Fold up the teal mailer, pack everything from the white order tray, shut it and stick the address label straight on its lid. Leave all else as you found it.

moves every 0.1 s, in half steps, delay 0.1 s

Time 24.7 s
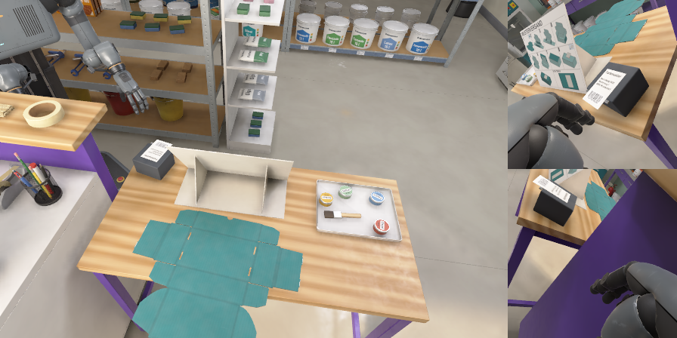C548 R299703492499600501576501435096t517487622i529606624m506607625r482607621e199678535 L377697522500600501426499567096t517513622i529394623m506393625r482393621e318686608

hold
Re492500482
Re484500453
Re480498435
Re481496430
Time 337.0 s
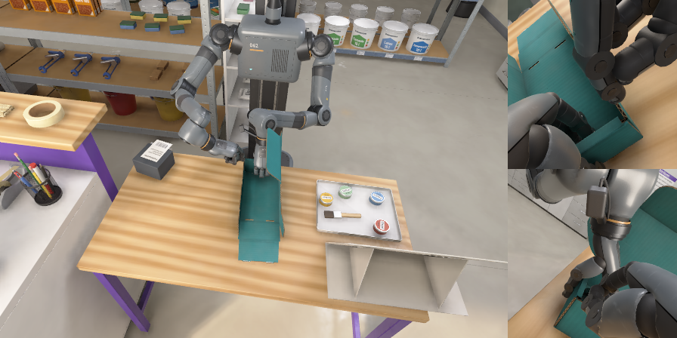C548 R487716461518598510598482495000t536576596i527587626m506540565r487538559e432689538 L514733466501594533500467594008t517462622i525439624m506437624r486437621e582709526

R493484489500500507500i501515497
R494484487500500507500i501512497
R496490491i501508497
hold
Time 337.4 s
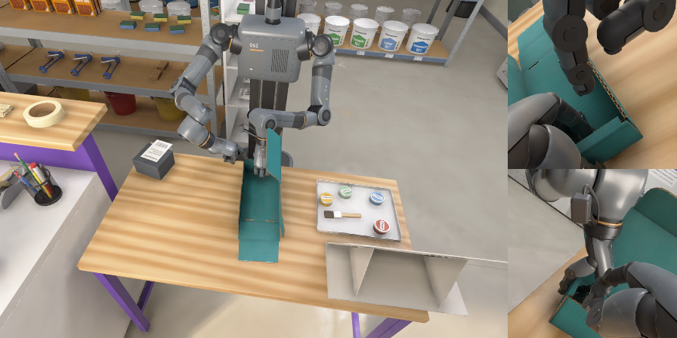C548 R486712459513599510599487495000t535577595i529607622m506540565r487538559e432686535 L514733466501594533500467594008t517462622i525439624m506437624r486437621e582709526

Ri500502499
hold
hold
Lm500502500
R500502500
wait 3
R506502482495504488500 Lt502486495i500507497m500504498
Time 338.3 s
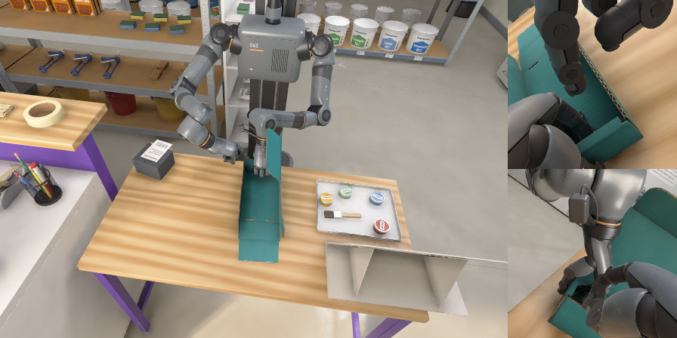C548 R486712459513599510599487495000t535577595i530610620m506540565r487538559e433685534 L514733466501594533500467594008t517462622i525439624m506437625r486437621e582709526

R511504465489510475500 Lt504476490i499513495m500507497r500504499
R513504459487512471500 Lt504473487i499514494m500509496
R512502460487510471500 Lm500508497r500505499
R513502459487510471500 Li499514495r500505499
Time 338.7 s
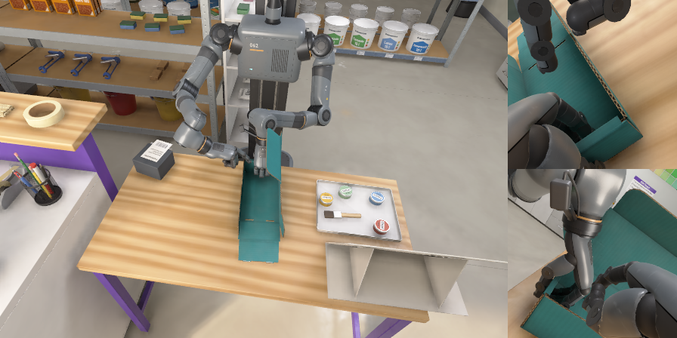C548 R488713451530595501595470490000t535577595i530610620m506540565r487538559e435688534 L514733466501594533500467594006t517461622i525440623m506437624r486437621e582709526

R517504459488512470500 Lt504474488
R531502467490510471500
R545498478491508472500
R552498482492508470500
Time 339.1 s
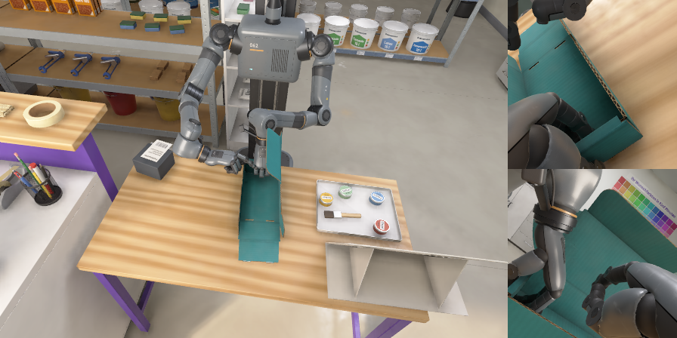C548 R495713443551586491585449487000t535577595i530610620m506540565r487538559e440691534 L514733466501595533500467595005t517461622i525440623m506438624r486438621e582709526

R553500485492506470500
R552498482494506471500
R553498480494508471500
R555498481492508470500
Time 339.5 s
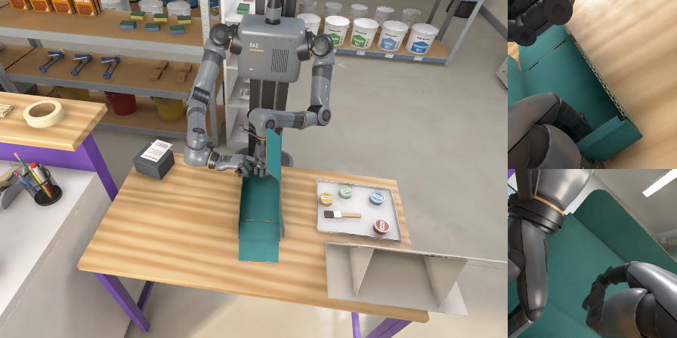C548 R507712439568572484570430486000t535577595i530610620m506540565r487538559e448696533 L514733466501595533500467595005t517460622i525440623m506438624r486437621e582709526

R554500483494506471500
R551500488497504482500e529502494
R544500493e509496493
R539500497e501494494
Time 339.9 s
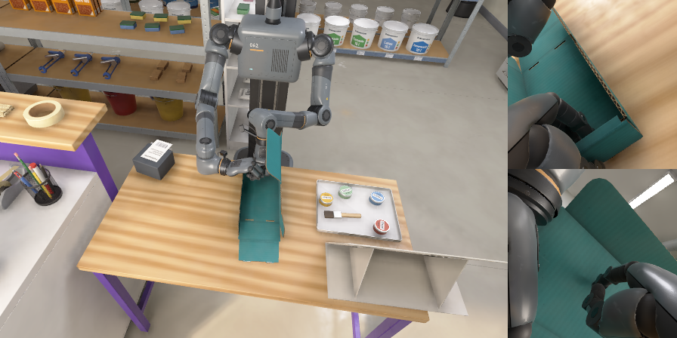C548 R519711436578559479557419486000t535577595i530610620m506540565r487538559e457698532 L514733466501595533500467595005t517460622i525440623m506438624r486438621e582709526

R538502499e509496493
R539502497e515498495
R539504497e517498494
R539506497
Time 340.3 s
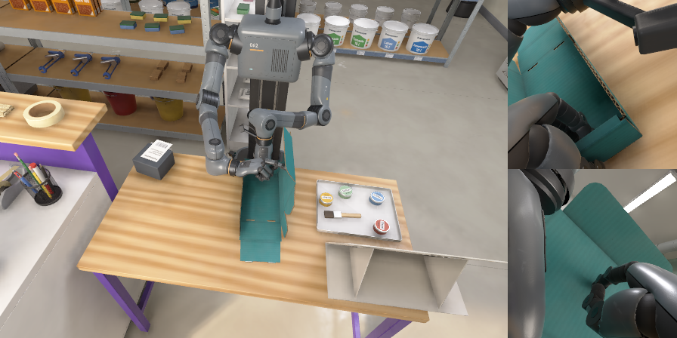C548 R527712435578558479557419486000t535577595i530610621m506540565r487538559e458697531 L514733466501595533500467595005t517460622i525439623m506438624r486438621e582709526

R536506498
R522504499
Ri500501500 Li499515494r500505498
R503502499
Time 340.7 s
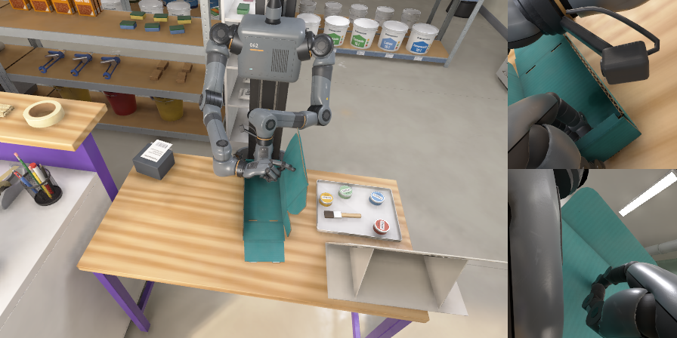C548 R533712435578558479557419486000t535577595i529610621m506540565r487538559e462697530 L514733466501595532499468595005t517460622i525439623m506438624r486438621e582708526

hold
R497500501
R474492505
R446484512e454506515
R433480516e445506519
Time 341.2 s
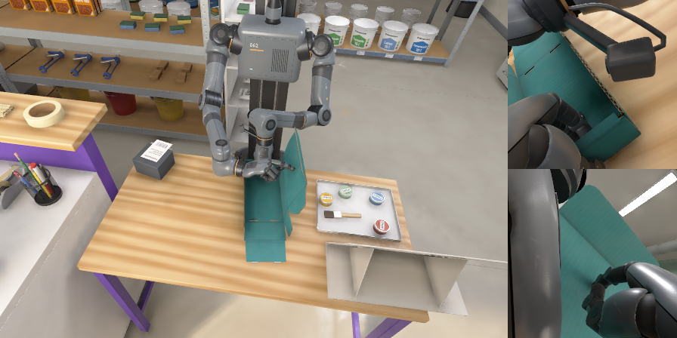C548 R531712436578558479557419486000t535577595i530610621m506540565r487538559e461698531 L514733466501595533499467595005t517460622i525439623m506438624r486439620e582709526

R430480517e453506521 Lr500503499
R430482517e459504522
R432484518
R432484518
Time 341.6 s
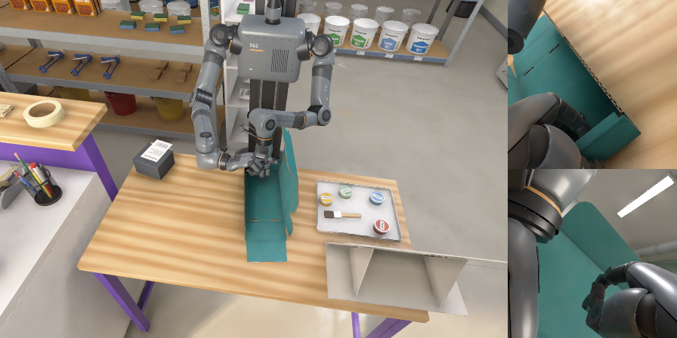C548 R516708439578559479557419486000t535577595i530610621m506540565r487538559e450699535 L514733466501595533499467595005t517460622i525439623m506438624r486439620e582709526

R432484520503500499500 L501502503502502501500
R441486533515502495500 L513502505502514501500
R454490547527504490500 L526502506503528499500
R461490554532504489500 L535500504503534499500
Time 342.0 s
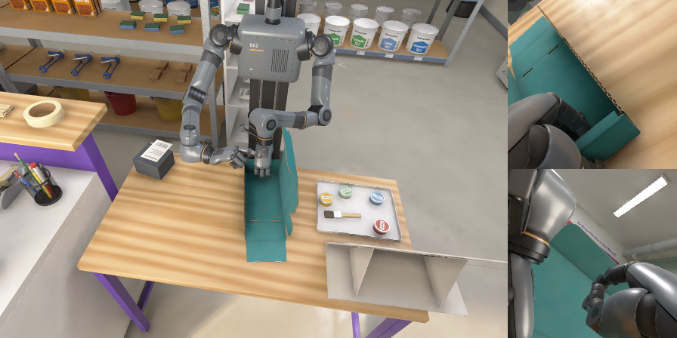C548 R501704445579559481556419482000t535577595i530610621m506540565r487538559e441700542 L515733467502595532503468595005t517460622i525439623m506438624r486440620e584709527

R463492555534504490500e456508555 L534500501502534501500
R462492552534504490500 L533500499502534501500
R460490553532504489500 L532500500503534499500
R461490554533504487500 L533500499503534499500
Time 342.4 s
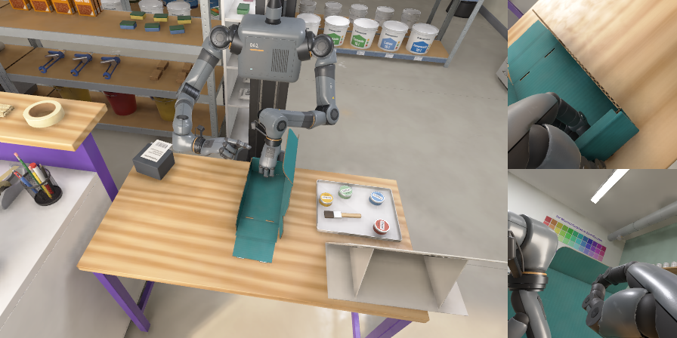C548 R493702457583556492549422460000t535577595i530610621m506540565r487538559e432703554 L523733467510595531527467591005t518460622i525439624m506439624r486441620e592708528

R463490555535504488500 L533498496500534500500
R461490554534504490500 L530500492500532500500
R460492555534504490500 L528500491503532499500
R459492554532506489500 L529500490503534499500
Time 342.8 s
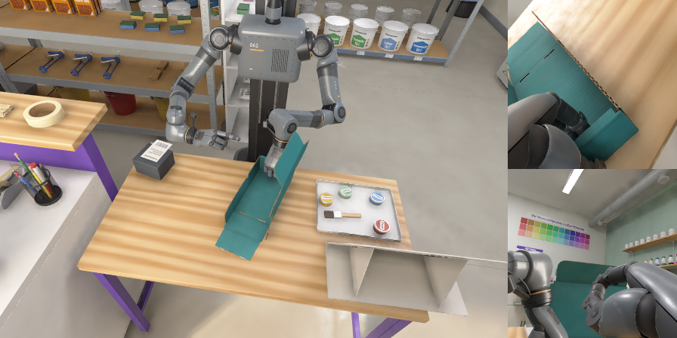C548 R484699469587549502540432439000t535577595i530610621m506540565r487538559e424703568 L530733466518595527549468581005t518460622i525439624m506439624r486441620e600707528

R462492552532506489500e467482560 L530500488503534499500
R476496549532504489500e470480554 L529502487501532498500t503475488r499500500
R489500549532504489500 L525502485501532498500
R495502548531504491500 L524500484502534501500
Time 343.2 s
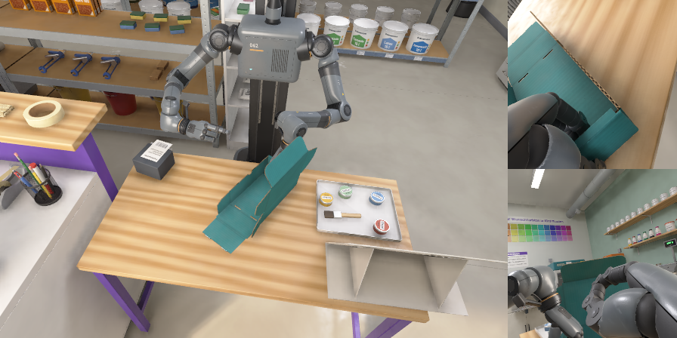C548 R477697481591541509532447422000t535577595i530610621m506540565r487538559e417699582 L537733463524594522567467566005t518460622i525438624m506439624r486441620e605704527

R495502548531504491500 L525500482502534501500
R493500547529504490500 L525500482501532498500t501475488i499517493m500506498r500502500
R496500546529504490500 L521500480501532498500
R496502546531504491500 L518500478501534498500
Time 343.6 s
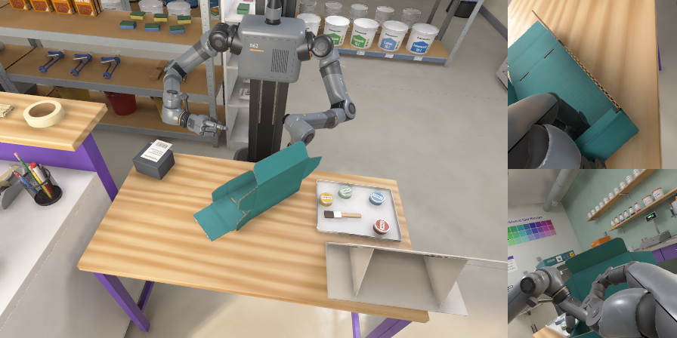C548 R476696492594531514525464410000t535577595i530610621m506540565r487538559e414695594 L543733459529595515582468547005t518460622i525438624m506439624r486441620e608701524

R494504545531504491500 L516500477501534498500
R496502546529504490500e489466547 L515500479501532498500
R496502546529504490500e491462546 L513500478501532498500
R496502546531504491500 L510500476501534498500
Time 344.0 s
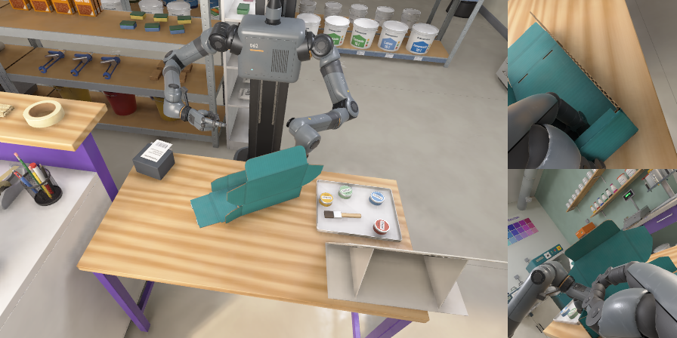C548 R475696502597520517520485403000t535577595i530610621m506540565r487538559e412688605 L547733454532595508591467525005t517460622i525439623m506439624r486442620e609697520

R495504548531504491500 L508500475501534498500r500503499
R495504548529504490500 L505500475501534498500
R495504548529504490500 L503500476500532500500
R495502548529504490500 L500500477498532499500
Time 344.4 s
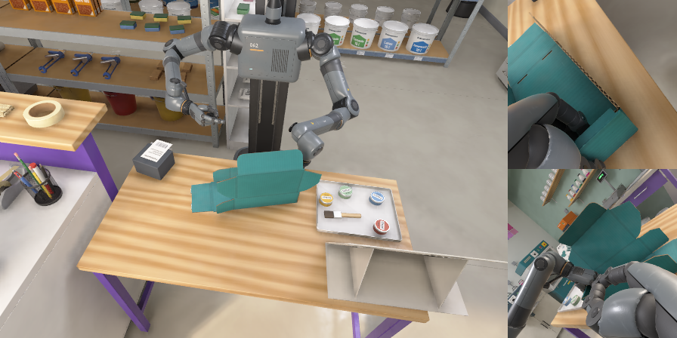C548 R474696512598508516516507401000t535577595i530610621m506540565r487538559e411680616 L549733448533594500594467501005t517460622i525439623m506439624r486442620e606692515

R495502544528502491500 L500500477499534497500
R498502527517500494500 L498500476501534498500
R499502509506500497500 L494500475501534498500
L492500474499532497500
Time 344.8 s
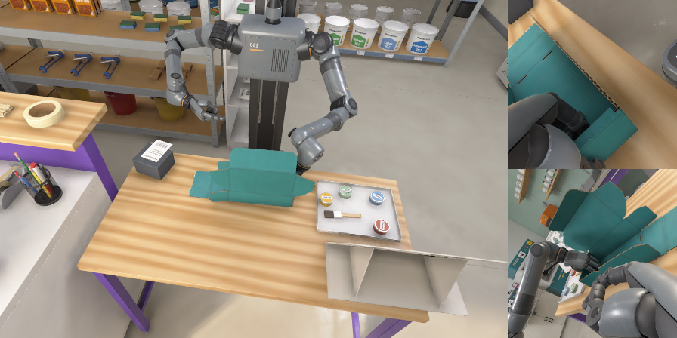C548 R473696521599499514514524404000t535577595i530610621m506540565r487538559e412673624 L549733442531595491592468478005t517460622i525439623m506439624r486442620e602688510

L491500476498532499500
L490500478498534499500
L487500478499534497500
L484500479499534497500
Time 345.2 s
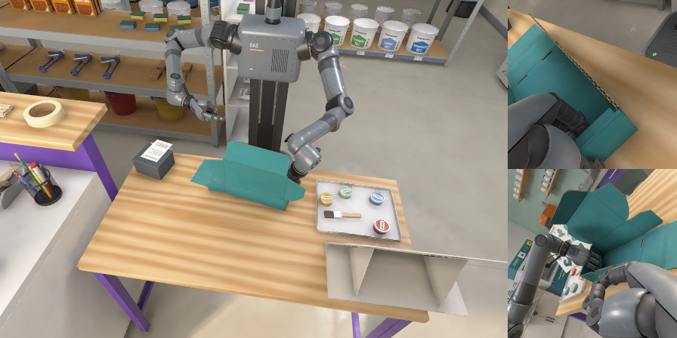C548 R473697521599499514514525404000t535577595i530610621m506540565r487538559e413673624 L546733436528595484584468456005t517460622i525439623m506439624r486442620e595683505

L483500478498534499500
L482500480498532499500
L481500484499530497500
L487500490499520497500
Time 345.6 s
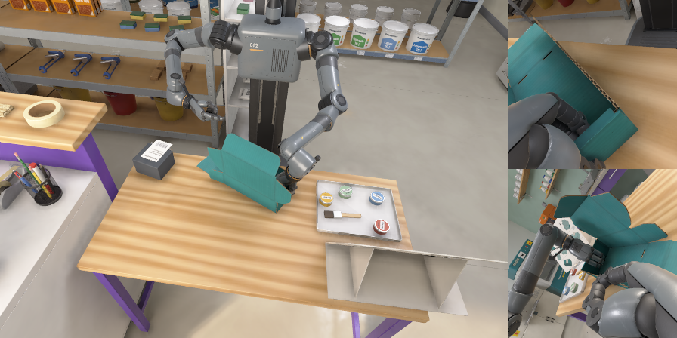C548 R473697521599499514514525404000t535577595i530610621m506540565r487538559e413673624 L543733431523595477570468436005t517460622i525439623m506439624r486442620e585677501

hold
hold
hold
hold
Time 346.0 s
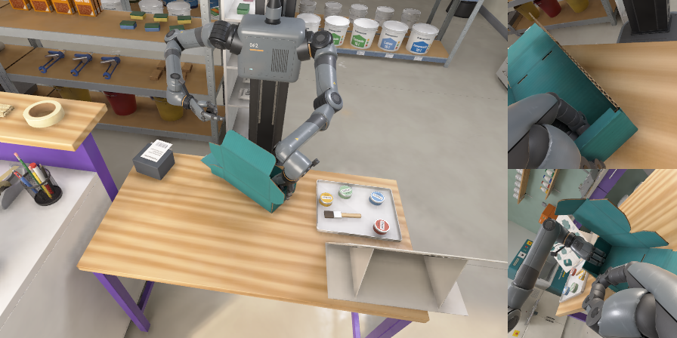C548 R473697521599499514514525404000t535577595i530610621m506540565r487538559e413673624 L541733430521595475564468430005t517460622i525439623m506439624r486442620e581675500

L500500500498500499500
R499500502
R499498502
Re497494498
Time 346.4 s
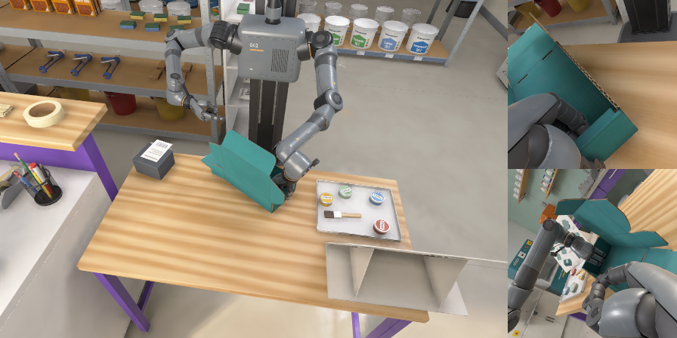C548 R473697521599499514514525404000t535577595i530610621m506540565r487538559e413673624 L541733430521595475564468430005t517460622i525439623m506439624r486442620e581675500

R500500500
hold
Lt501481492i499513496m500504499
L501498498t500493498i500504499m500501500r500501500
L500496500t500501500i500499500m500499500r500499500
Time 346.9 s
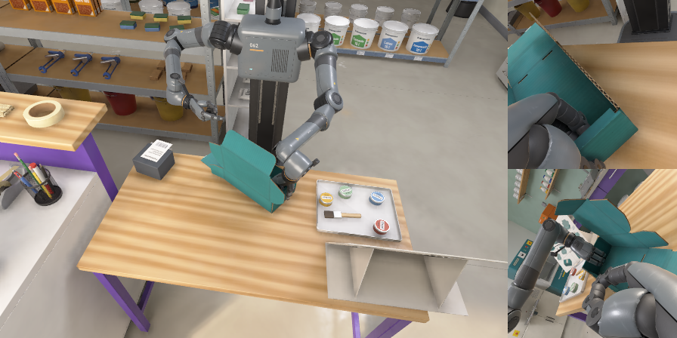C548 R472696521599499514514525404000t535577595i530610621m506540565r487538559e412672624 L541733430521595475564468430005t517460622i525439623m506439624r486442620e581675500

L498496499t500501500i500499500m500499500r500499500
L500496500t500501500i500498500m500498500r500498500
L500494500t500502500i500498500m500497500r500497500
L500494500t500507500i501494500m500494500r499493500
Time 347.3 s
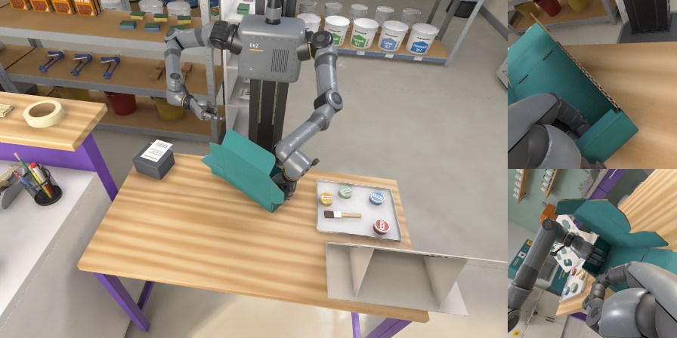C548 R472696521599499514514525404000t535577595i530610621m506540565r487538559e412673624 L541732430521594475564467430010t517463623i525436624m506437625r486441620e582675500

Lt500515500i501487500m500490500r499490500
Li501488501m500492500r499489501
Lt500510501i501494501
Li500501501
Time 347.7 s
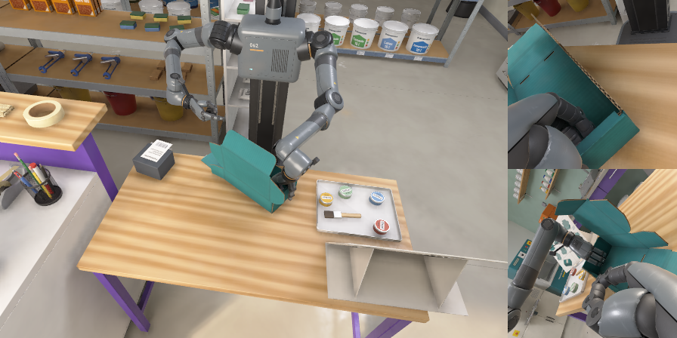C548 R472696521599499514514525404000t535577595i530610621m506540565r487538559e412673624 L541732429522594475564467430032t517475623i526425624m506428625r485431620e582674500

R500498500 L500498500i500504500
R500490500e500488500 L500490500r500499500e501488498
R500474500e500472500 L500474500e501470498
R500460500e500460500 L500458500e501458498
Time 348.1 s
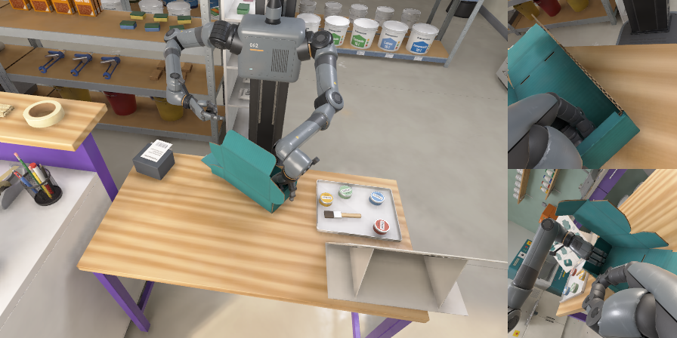C548 R472695521599499514514525404000t535577595i530610621m506540565r487538559e412672624 L541731429522594475564467430036t517479624i526427625m506427625r485427621e582673500

R502452501e499456502 L502452501e503458499
R502450501e501458503 L502452501e503460499
R500456500e502460501 L500458500e500460500
R500470500e501462498 L500470500e497462501
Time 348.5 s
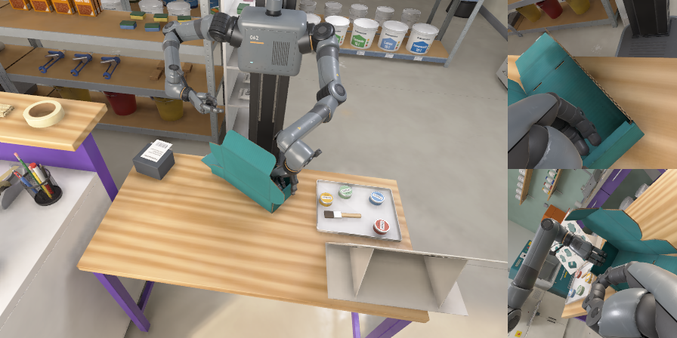C548 R473685521599499514514525404000t535577595i530610621m506540565r487538559e412662624 L541721429521594475564467430036t517479624i526427625m506427625r485427621e582664499

R500488500e501478498 Le497478501
hold
hold
R500498500
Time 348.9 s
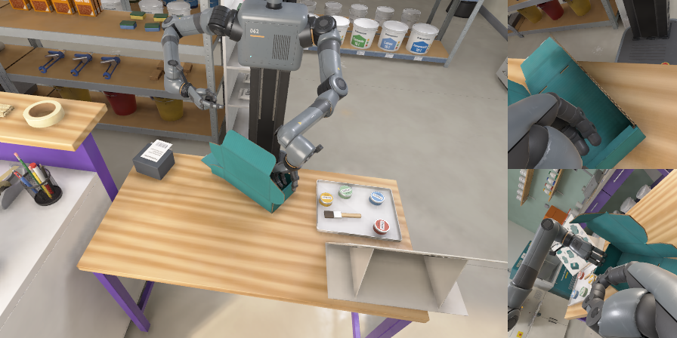C548 R472682521599499514514525404000t535577595i530610621m506540565r487538559e412658624 L541717430522594475564467430036t517479624i526427625m506427625r485427621e582659500

hold
L500494500
L500480504500494500500
L497468510500486500500
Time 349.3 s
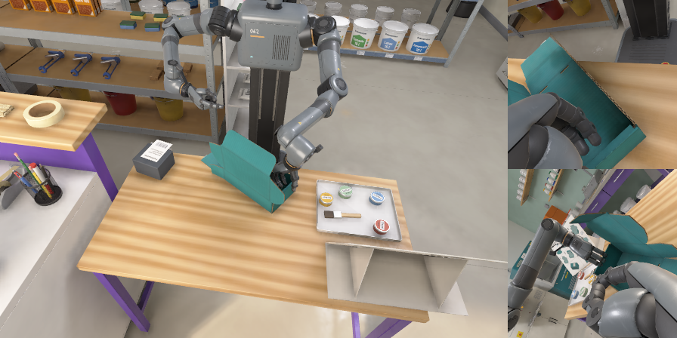C548 R472682521599499514514525404000t535577595i530610621m506540565r487538559e412658624 L541717429522594475564467430036t517479624i526427625m506427625r485427621e582659500

L494474515499476502500
L493486517501470503500
L493494517501468503500
L493494517501468503500
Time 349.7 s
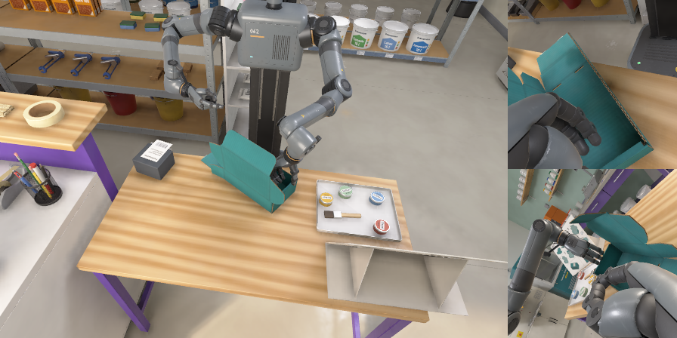C548 R472682521599499514514525404000t535577595i530610621m506540565r487538559e412658624 L540711433525594478574467442036t517479624i526427625m506427625r485427621e587661501

L492496518501468503500
L492496518501468503500
L493496519501468503500
L492498518501468503500
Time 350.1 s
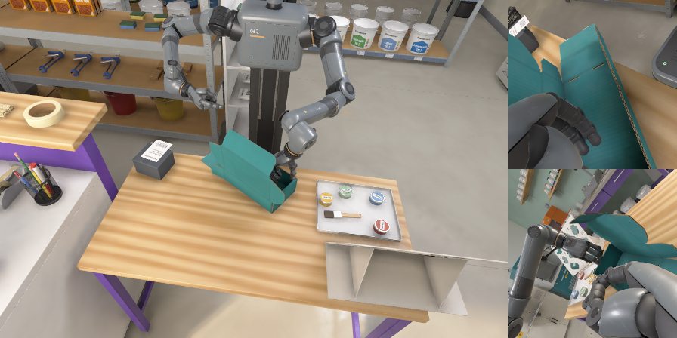C548 R472682521599499514514525404000t535577595i530610621m506540565r487538559e412658624 L538710437527595485587469462036t517479624i526427625m506427625r485427621e592666504

L493498517501470503500
L493498517501470503500
L493498517499468502500
L494496518499468502500
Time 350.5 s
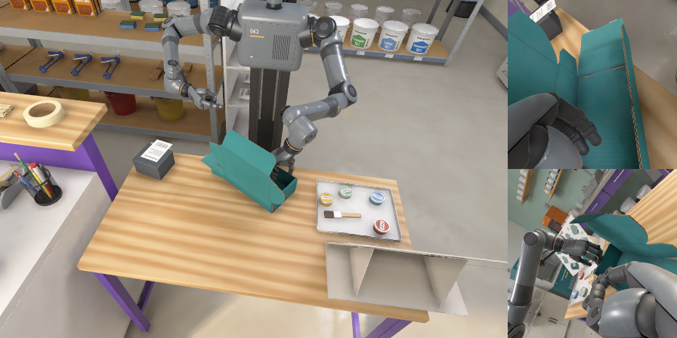C548 R472682521599499514514525404000t535577595i530610621m506540565r487538559e412658624 L536710441528596492594471484036t517479624i526427625m506427625r485427621e596670507

L493496519500468504500
L493498519500468504500
L494498518501468503500
L493498517501468503500
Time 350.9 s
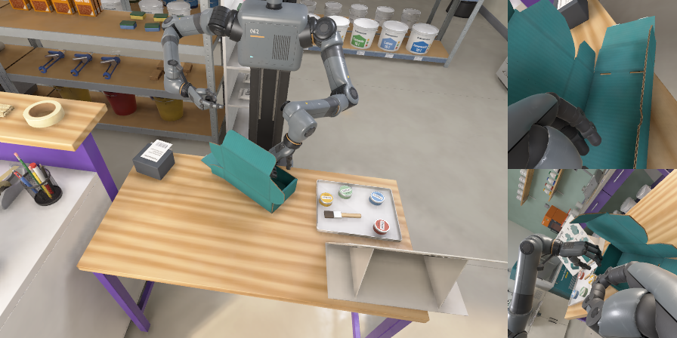C548 R472682521599499514514525404000t535577595i530610621m506540565r487538559e412658624 L535709445527596499596473508036t517479624i526427625m506427625r485427621e600675511

L492498518501470503500
L493498519501470503500
L493504519501468503500
L493508519501468503500
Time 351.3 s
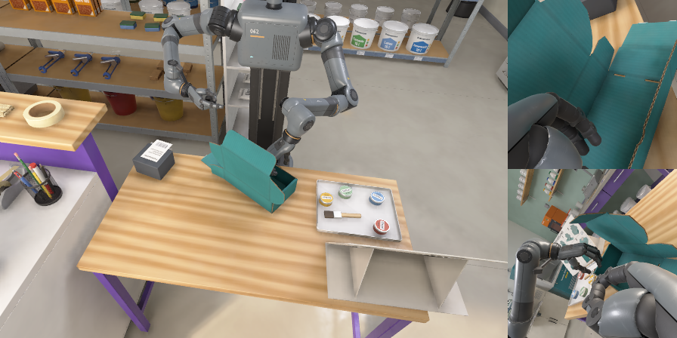C548 R472682521599499514514525404000t535577595i530610621m506540565r487538559e412658624 L533709450525597505592475531036t517479624i526427625m506427625r485427621e602679515

L493508519500468500500
L492508518500468500500
L492506518501470503500
L494506518501470503500
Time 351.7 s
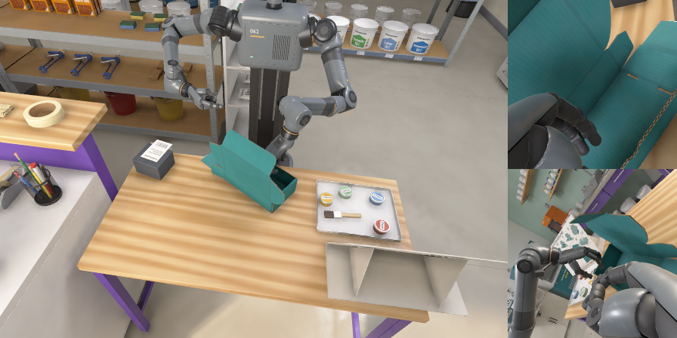C548 R472682521599499514514525404000t535577595i530610621m506540565r487538559e412658624 L531711454521597511581476553036t517479624i526427625m506427625r485427621e602683519

L496508519501468503500
L496508519499470502500
L497504512499482502500
L498500503
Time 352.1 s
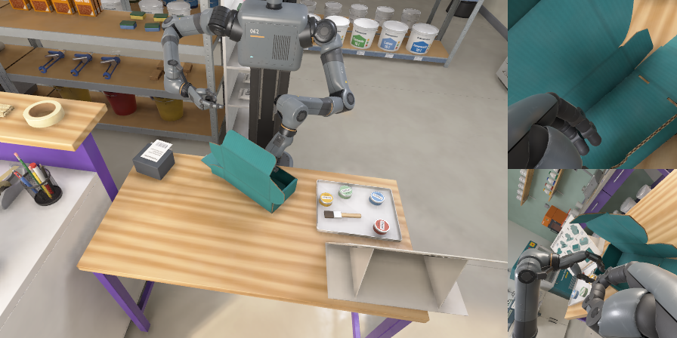C548 R472682521599499514514525404000t535577595i530610621m506540565r487538559e412658624 L529712458516597516567478571036t517479624i526427625m506427625r485427621e602688524

hold
hold
L502522501
L501544503
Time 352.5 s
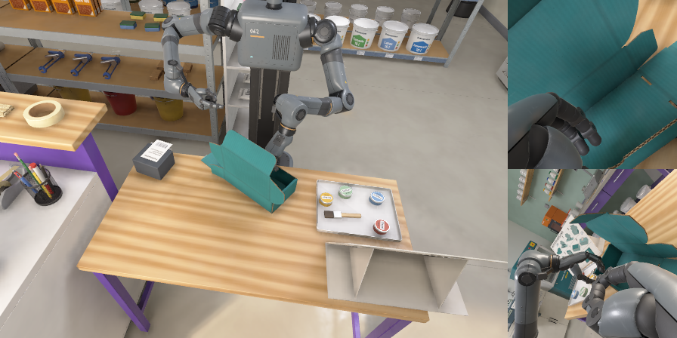C548 R472682521599499514514525404000t535577595i530610621m506540565r487538559e412658624 L529712459515598516565478572036t517479624i526427625m506427625r485427621e602688524

L499554502
L497552501
L499550502497500501500
L501546503
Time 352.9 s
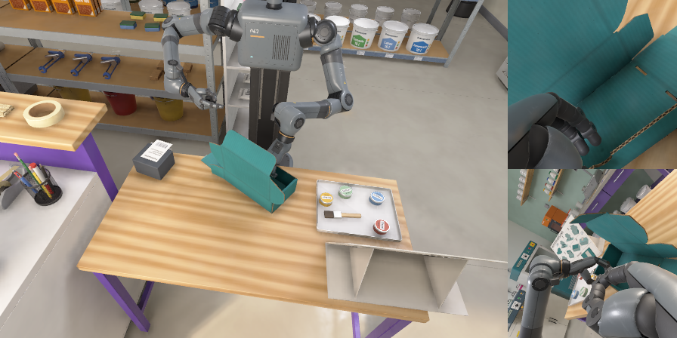C548 R472682521599499514514525404000t535577595i530610621m506540565r487538559e412658624 L529723459515597516566478572036t517479624i526427625m506427625r485427621e602690527

L502528504499500502500
L501508503
L500500500
hold
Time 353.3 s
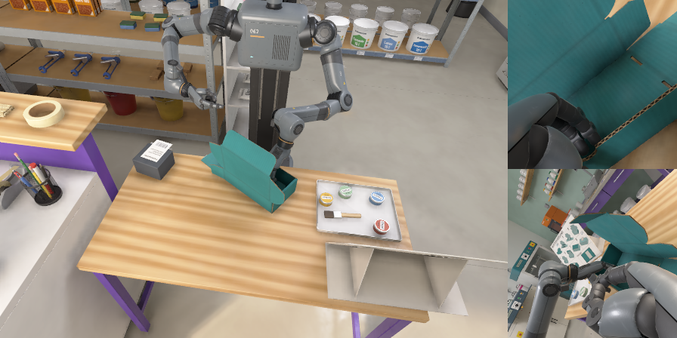C548 R473682521599499514514525404000t535577595i530610621m506540565r487538559e412657624 L529729460514598515566479572036t517479624i526427625m506427625r485427621e603692530

Lt500496500i500503500m500503500r500503500
Lt500494500i500505500m500505500r500505500
Lm500505500r500505500
Lt500495500i500505500m500505500r500505500
Lt500495500i500505500m500505500r500505500
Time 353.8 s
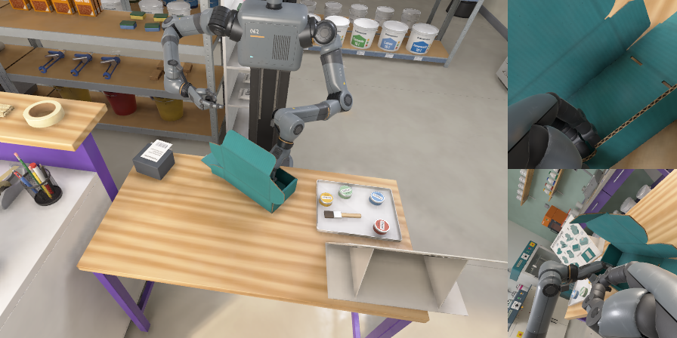C548 R472682521599499514514525404000t535577595i530610621m506540565r487538559e412658624 L529729459514598515566479572027t517475624i526431625m506431625r485431621e603692530

Li500505500m500505500r500505500
Lt500495500i500505500m500505500r500505500
Lt500495500i500505500m500505500r500505500
Lt500495500i500505500m500505500r500505500
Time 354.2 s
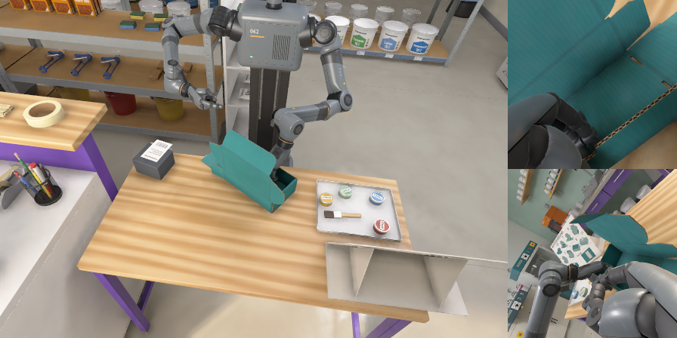C548 R472682521599499514514525404000t535577595i530610621m506540565r487538559e412658624 L529729459514598515566479572016t517470624i525437625m506437625r486437621e603692530

Lt500495500i499505500m500505500r500505500
Lt499495500i499505500m500505500r500505500
Lt500499500i499506500m500505500r500505500
Li499506500m500505500r500506500
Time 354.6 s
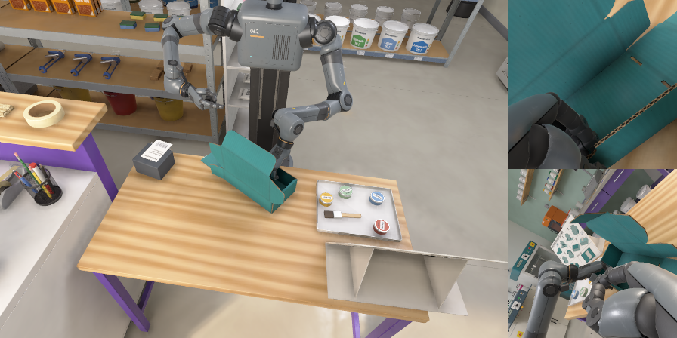C548 R472682521599499514514525404000t535577595i530610621m506540565r487538559e412658624 L529729459514598515566479572005t517464624i524443625m506443625r487443621e603692530

Lt501492497i500503498m500501499r500506500
Lt502478492i499508496m500503498
Lt504468485i499513493m500506496r500505498
Lt504467484i499516492m500508496r501507497
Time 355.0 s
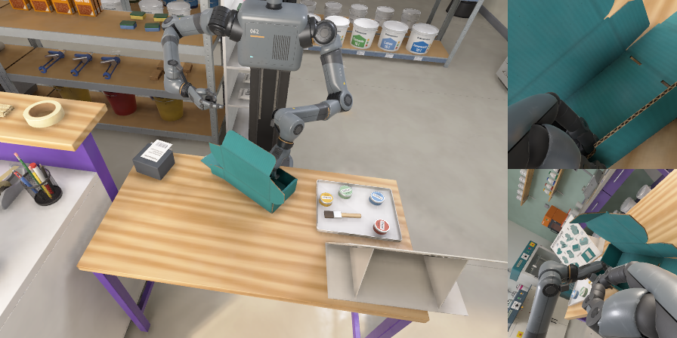C548 R472682521599499514514525404000t535577595i530610621m506540565r487538559e412658624 L529729459514598515566479572000t517462623i524446624m506446624r487448622e603692530

L501500498500502500500i499518491m500509495
L502500489500512500500m500508496
L505500480500522500500i499517492
L506500474500526500500
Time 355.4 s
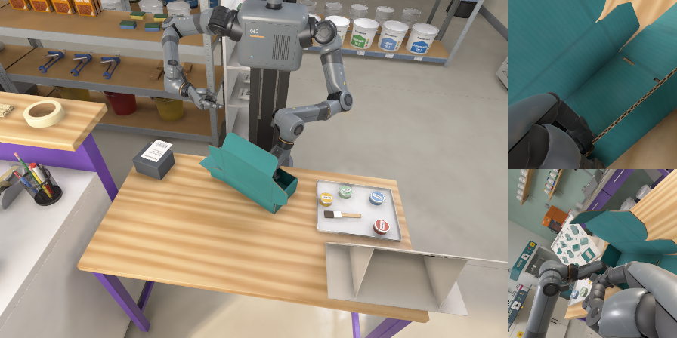C548 R472681521599499514514525404000t535577595i530610621m506540565r487538559e412658624 L529729459515598514569479570000t517461623i524446624m506447624r487449621e603691529

L506500474500526500500
L505500475500528500500
L505500475500528500500
L507498476500528500500
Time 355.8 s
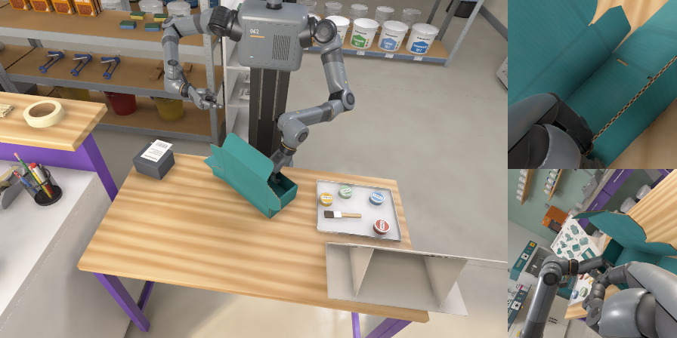C548 R472682521599499514514525404000t535577595i530610621m506540565r487538559e412658624 L531729453517598511581480554000t517460623i524445624m506447624r487451621e603687524

L507498476501528498500
L507500476501526498500
L506502478500526500500
L506500478500528500500
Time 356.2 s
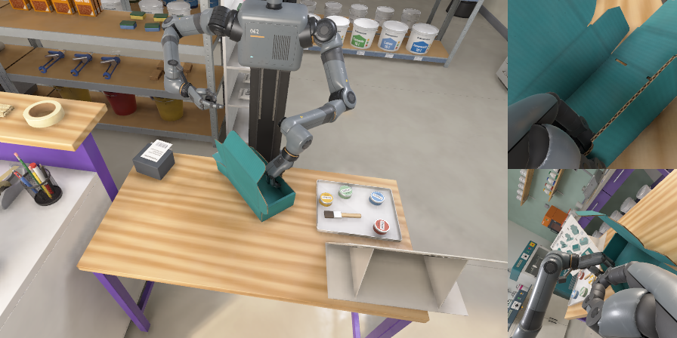C548 R473682521599499514514525404000t535577595i530610621m506540565r487538559e412657624 L532729447519598507591479536000t517460623i524445624m506447624r487451621e601683518

L505498475500528500500
L505500475500528500500
L505502475498528499500
L505500475498528499500
